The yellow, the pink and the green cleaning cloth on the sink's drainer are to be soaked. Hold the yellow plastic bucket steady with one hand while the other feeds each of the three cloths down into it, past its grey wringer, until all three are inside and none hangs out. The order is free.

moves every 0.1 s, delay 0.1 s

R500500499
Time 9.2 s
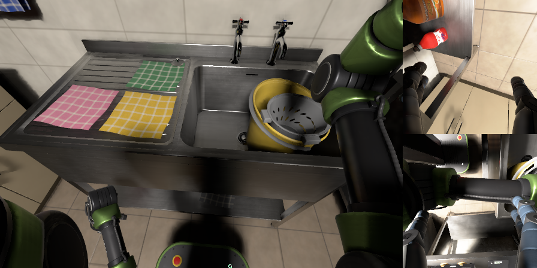C551 R567530279500600500508500600126t500425646i512574647m488574647e576551334 L399697304468588536487533407126t500575645i512426647m488426647e460651225

R500498499 L500498499
R500493499e500494500 L500493499e500494500
R500486499e500487500 L500486499e500486500
R500479498e500479500 L500479499e500478500
R500472498e499473500 L500472499e500474501
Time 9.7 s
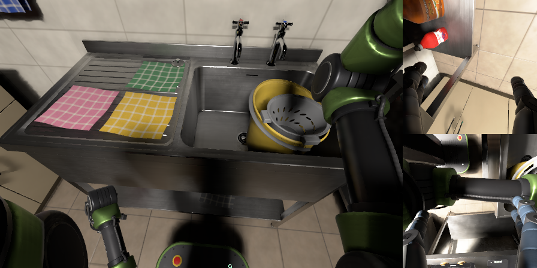C551 R567529275500600500509500600126t500425646i512574647m488574647e578550329 L400695303469588536485533407126t500575645i512426647m488426647e460650223

R500466498e499468500 L500466499e499473501
R499467499e499468500 L500467500e499473501
R499470499e499471500 L500470500e499473501
R500473499e500473500 L500473500e500473501
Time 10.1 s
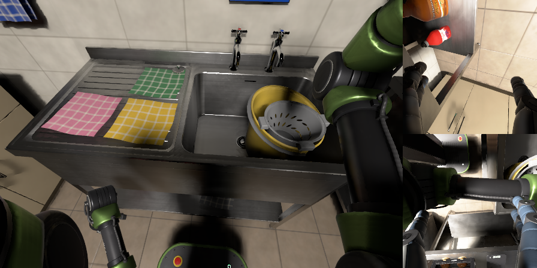C551 R569529277500600500508500600126t500425646i512574647m488574647e578550331 L401696303468588536486533407126t500575645i512426647m488426647e462652224

R500473499e500474500 L500473499e500473500
R500473499e500474500 L500473499e500473500
R500472499e500473500 L500472499e500473500
R500473499e500474500 L499473499e500473501
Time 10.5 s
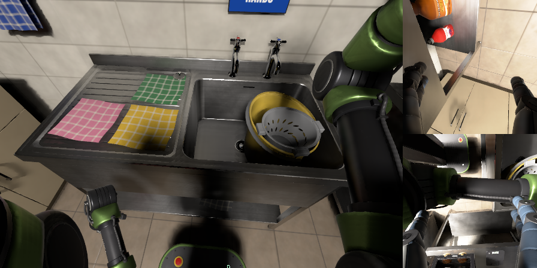C551 R568528275500600500510500599126t500425646i512574647m488574647e579548329 L401694305469588537484533407126t500575645i512426647m488426647e460649224

R500472498e500473500 L499472500e500473501
R500473498e500473500 L500473500e500473501
R500472498e499473500 L500473500e500473500
R499473499e499474500 L500473499e500473500
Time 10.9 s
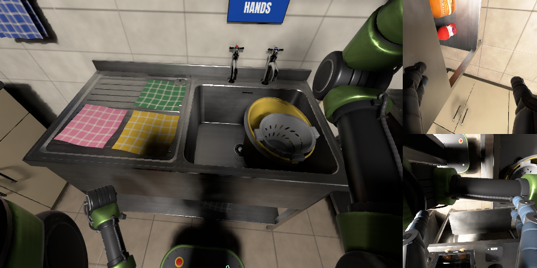C551 R567528276500600500509500600126t500425646i512574647m488574647e577548330 L399695303469588536486533407126t500575645i512426647m488426647e460650224

R499475499e499476501 L500475499e500473500
R499479499e500480501 L500479499e500473499
R500486499 L500486499e500480500
hold
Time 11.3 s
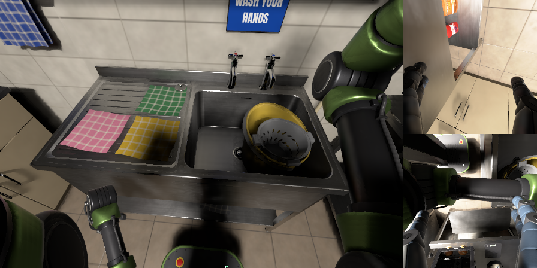C551 R565531275500600500509500600126t500425646i512574647m488574647e575551330 L398697303469588536486533407126t500575645i512426647m488426647e458651223

hold
hold
hold
R505502501496497497500 L490493500503495503500
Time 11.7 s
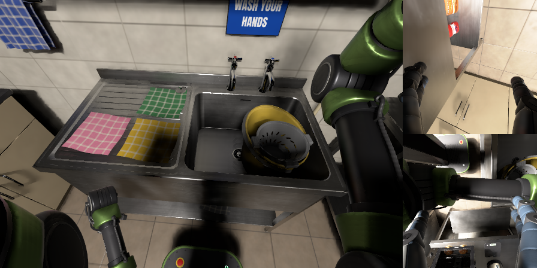C552 R564537277500600500509500600126t500425646i512574647m488574647e574558332 L396703306469588536485533407126t500575645i512426647m488426647e456657226

R511506504492493494500 L480486501505490507500
R518511509487489491500 L468477502508483511500
R523514515483485488500 L459470501511478514500
R526516521481482486500 L453463500514475516500
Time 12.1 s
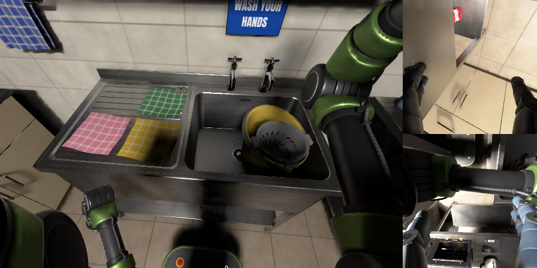C552 R570540281511598485497516599126t500425646i512574647m488574647e569567334 L385695307451579537499541409126t500575645i512426647m488426647e456658229

R527517526480479484500 L451458498516473518500
R527518530482477484500 L453455497517472518500
R527519534483476484500 L455453496518471518500
R526520538484475484500 L457452495519472518500
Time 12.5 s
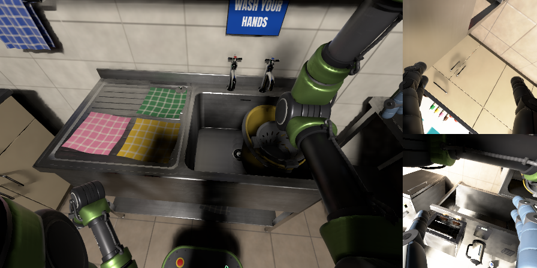C552 R579546289531591471480536591126t500425646i512574647m488574647e559586332 L371682306429563532515557419126t500575645i512426647m488426647e455659233

R525521542485475485500t500501500i500499500m500499500 L459450494521472518500
R524522545487474487500i500499500m500499500 L461449492522473517500
R522523547488474489500t500504500i500496500m500496500 L463448491524473517500t500499500i500501500m500501500
R521525549490474490500t500504501i500497501m500497501 L466447492526474516500t500495502i500504502m500504502
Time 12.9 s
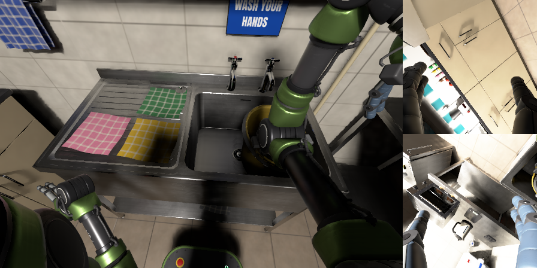C552 R589554306555578469460557572126t500428646i512571647m488571647e552604327 L355663303409537517524581447126t500575646i512427647m488427647e452660240

R521527550491474492500t500511503i500492502m500492502 L469447495528475515500t500497500i500503500m500503500
R519530550492475494500t500504500i500496500m500496500 L472447500530476513500t500494502i500505501m500505501
R517532550493475496500t500506499i500493499m500493499 L476448504532478511500t500499499i500501499m500501499
R516533551493476499500t500499499i500501499m500501499 L481450512535480509500t500497501i500502501m500502501
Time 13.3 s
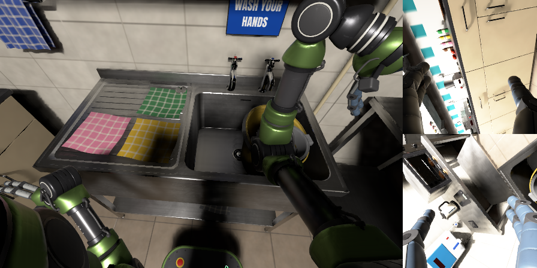C552 R595562321567571478448565555113t500434647i512565648m488565648e550617320 L346647303403522502521596480122t500570647i512431648m488431647e445661249

R516533551494477501500t500509501i500494501m500494501 L485453519537483507500t500490502i500507502m500507502
R517534552495478504500t500504499i500497499m500497499 L490456529538486503500t500499500i500501500m500501500
R518536552496479506500t500509499i500490499m500490499 L496459537538489500500t500494501i500506501m500506501
R518537552496480508500t500507499i500492499m500492499 L503465545538491496500t500504498i500498498m500498498
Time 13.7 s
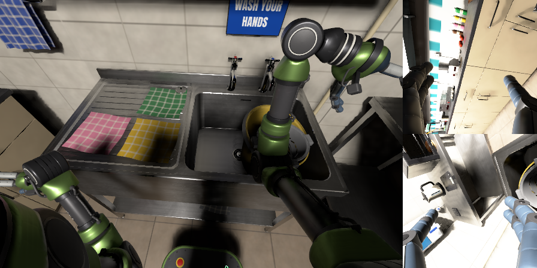C552 R601574339569572490434567535101t500441646i512559647m488559647e552624316 L342632312402519493517595526114t500565647i512434648m488434648e435661260

R517536551496480510500t500510499i500490499m500490499 L509471550538493492500t500499500i500499500m500499500
R517535550497481511500t500502500i500498500m500498500 L515479552536495488500t500490501i500506501m500506501
R516534549497482513500t500510500i500492500m500492500 L519486552534495484500t500499499i500500499m500500499
R516535548498483513500t500505500 L523493552531494481500t500497500i500504500m500504500
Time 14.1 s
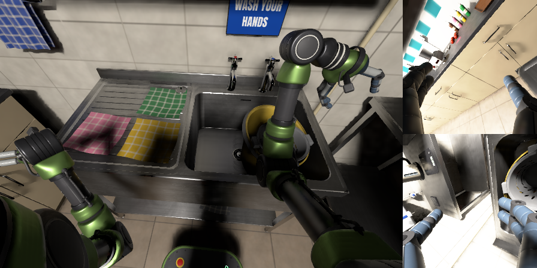C552 R606586357560580500421560516087t500448646i512552647m488552647e556626314 L346624329406533496523574564105t500560648i512438649m488438649e427657273

R515536547498483514500t500508500i500491500m500491500 L526499552529493478500t500505498i500497498m500497498
R515538546498483513500t500501500i500499500m500499500 L529505551526492475500t500500499i500499500m500499500
R515539545499482513500t500508499i500494500m500494500 L531509549523491472500t500491501i500506501m500506501
R513542544500482513500t500503500i500497500m500497500 L532512546520490469500t500501500i500499500m500499500
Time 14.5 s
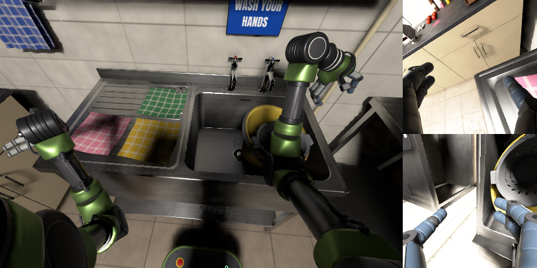C552 R610600373547588508412547498073t500455646i512545647m488545647e562625314 L356626346419558501532543585107t500561647i512437648m488437648e423653284

R512545542502482512500t500511500i500488500m500488500 L533514544517490468500t500494501i500506501m500506501
R510547541504482512500t500505500i500488500m500488500 L534515543514490466500t500503498i500499498m500499498
R510549539505482512500t500505500 L536515542511490465500i500501499m500501499
R509550537507483512500t500505500i500495500m500495500 L537514543509491464500t500501499
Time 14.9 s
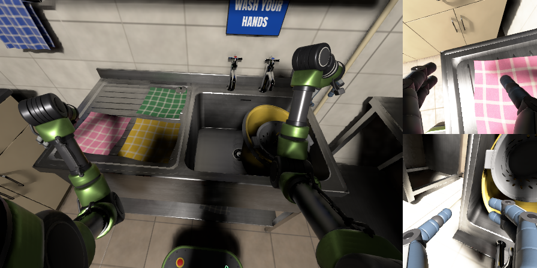C552 R613616387532593518408535480053t500463645i512534647m488534647e567628311 L368632361446584505532515594103t500559646i512440647m488440647e419648293

R508551534509484512500t500506499i500497499m500497499 L537512542506493464500t500487501i500509501m500509501
R507547529511485512500t500514497i500491498m500491498 L535508538504495466500t500501500i500501500m500501500
R507542524512487511500t500503500i500497500m500497500 L532504532503497469500
R506533518511490509500t500498501i500501501m500501501 L527500525502499474500i500496499m500496499
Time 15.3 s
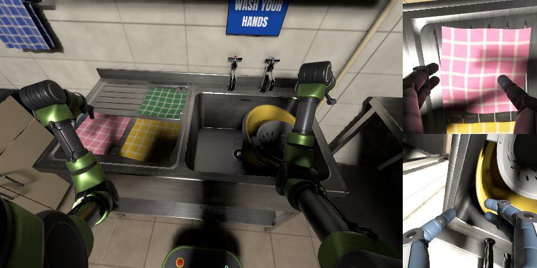C552 R615632398515594531409525467037t500473644i512527645m488527645e571632306 L381636375482598507527498596098t500557646i512443647m488443647e415642300

R505525513509493508500 L522498518501500480500
R503515508507495505500 L514497511501500487500
Rt500499500
hold
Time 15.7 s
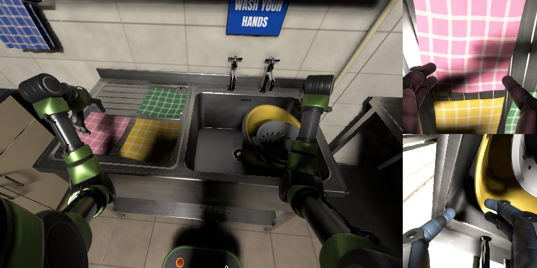C552 R615639402506592540410522463046t500468646i512531647m488531647e573635302 L387636380500600508526492596104t500561646i512440647m488440647e413639303

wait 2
R501499499
hold
R502498498 L500499498
hold
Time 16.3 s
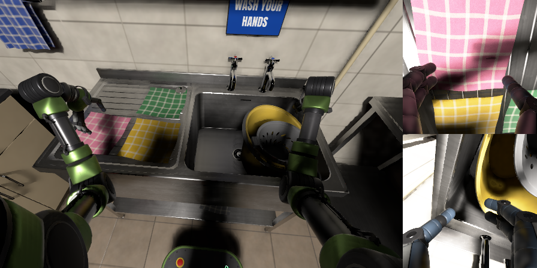C552 R616639402506591540410522463046t500468645i512531647m488531647e573635302 L387636380501600508526492596104t500561646i512440647m488440647e413639303

hold
hold
hold
R498510501 L500503499499500500500
R495521504 L498507500498499500500
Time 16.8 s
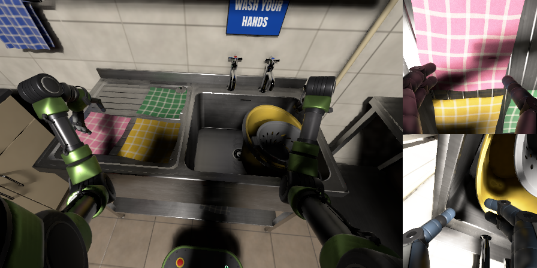C552 R616639402506591540410522463046t500468645i512531647m488531647e573635302 L387636380501600508526492596104t500561646i512440647m488440647e413639303

R494534507 L494515501497497500500
R494542508500499500500 L491522502496496500500
R497543506 L489528502495495500500
R500539504 L488529502495495501500
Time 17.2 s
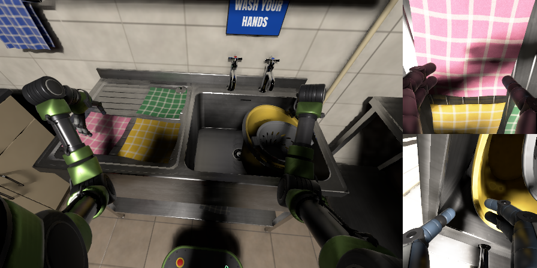C552 R614654405505592540410522462046t500468645i512531647m488531647e572638300 L384644381501600502522498598104t500561646i512440647m488440647e413640302

R503531502 L489527501496496501500
R503523501 L492523501497497501500
L496518500
R501506499t500504500i500495500m500495500 L498514500
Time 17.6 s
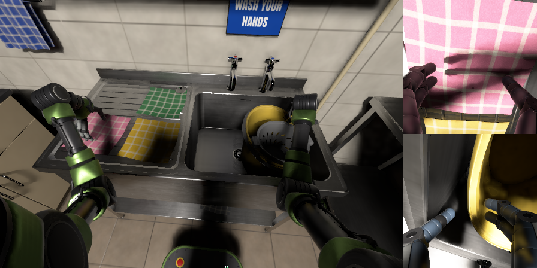C552 R615661406505591540410522462046t500468645i512531647m488531647e571639298 L381652381500600499518501598104t500561646i512440647m488440647e414641301

Rt500512500i500488500m500488500 L500509500
Rt500504499i500497499m500497499 L500506499
Rt500502500i500497500m500497500
Rt500502500i500498500m500498500
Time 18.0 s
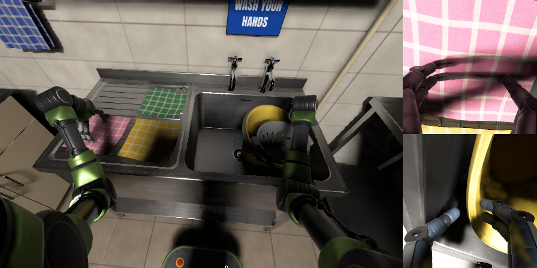C552 R615662406505591540410522462034t500474645i512525647m488525647e571639298 L381653381500600499518501598104t500561646i512440647m488440647e414642300

Rt500507499i500494499m500494499
Rt500502500i500497500m500497500
Rt500504500i500495500m500495500
Rt500503501
Ri500495500m500495500
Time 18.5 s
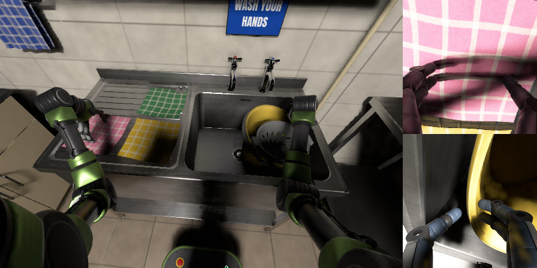C552 R614662406505591540410522462023t500479645i512520647m488519647e571639298 L381653382500600500518500598104t500561646i512440647m488440647e414642300

Rt500504500i500501500m500500499
Rt500505500i500501500m500501500
Rt500505500m500501500
Rt500505500
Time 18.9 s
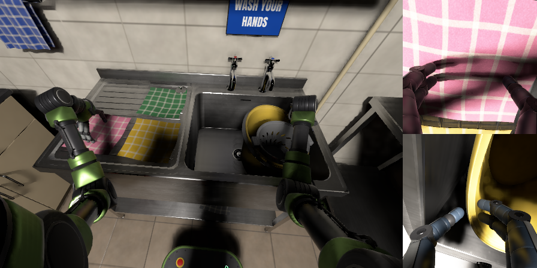C552 R615662406505591540410522462018t500485646i512521647m488520647e571639298 L381653382500600500518500598104t500561646i512440647m488440647e414642300

Rt500505500
Rt500505500
Rt500505500
Rt500505500
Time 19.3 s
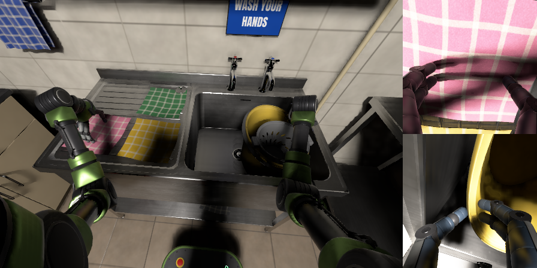C552 R615661406505591540410522462013t500490646i512521647m488520647e571639298 L381653382500600500518500598104t500561646i512440647m488440647e414642300

Rt500502499i500497499m500498499
Rt500506497i500493498m500493498
Rt500511493i500488496m500489496
Rt500513493i500487496m500488496
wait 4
R500498499
hold
Lt500501500
hold
hold
L500502499500500500500
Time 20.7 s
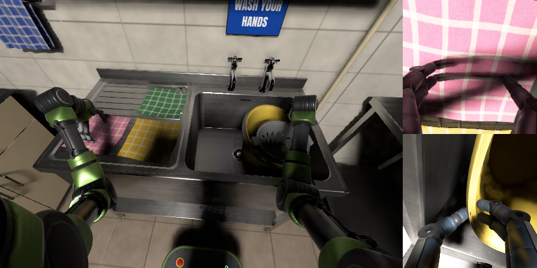C552 R614662406505591540410522462008t500493644i512519646m488518646e571639298 L381653382500600500518500598104t500561646i512440647m488440647e414642300

hold
L500503499501500499500
hold
Lt500495500i500505500m500505500
L500503499500500500500
Lt500488500i500513500m500513500
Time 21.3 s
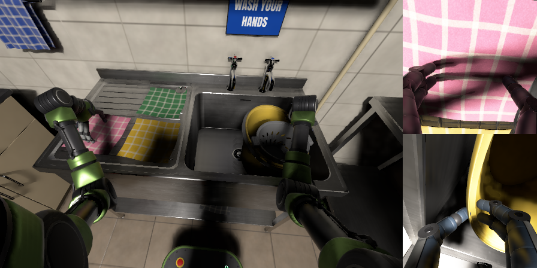C552 R614662406505591540410522462008t500493644i512519646m488518646e571639298 L381653382500600500518500598103t500560645i512440646m488440646e414642300

Lt500488500i500513500m500513500
Lt500487500i500514500m500514500
Lt500488500i500514501m500514501
Lt500487500i500513501m500514501
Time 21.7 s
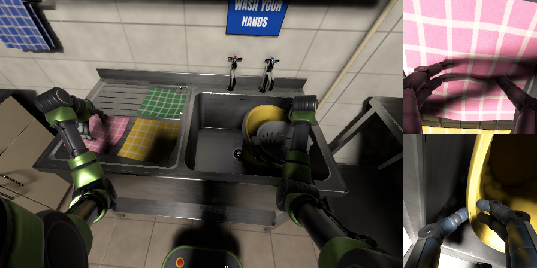C552 R614662406505591540410522462008t500493644i512519646m488518646e571639298 L381653382500600500518500598076t500546645i512454646m488453646e414642300

Lt500488501i500513501m500513501
L501504499t500488500i500512500m500512500
Lt500488500i500512500m500512500
Lt500488500i500512500m500512500
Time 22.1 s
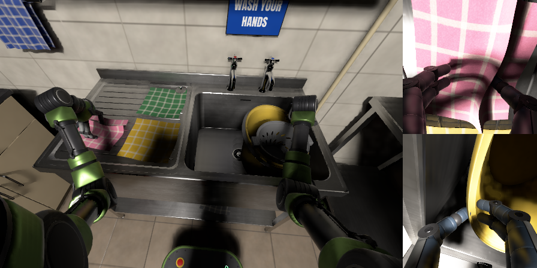C552 R614662406505591540410522462008t500493644i512519646m488518646e571639298 L381653382500600500518500598049t500533645i512467646m488466646e414642300

L500503498t500488500i500512500m500512500
Lt500495500i500505500m500505500
Lt500495500i500505500m500505500
Lt500495500i500504500m500504500
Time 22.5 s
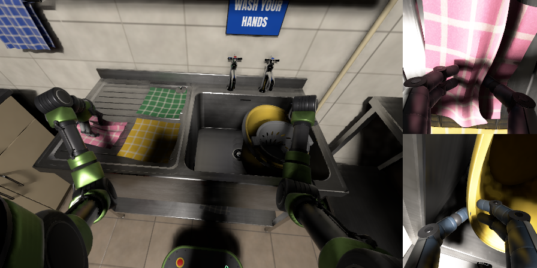C552 R614662406505591540410522462008t500493644i512519646m488518646e571639298 L381653382500600501518499598031t500524645i512476646m488475646e414642300

L500504499
Lt500496500i500504500m500504500
Lt500496500i500504500m500504500
L500503498t500496500i500504500
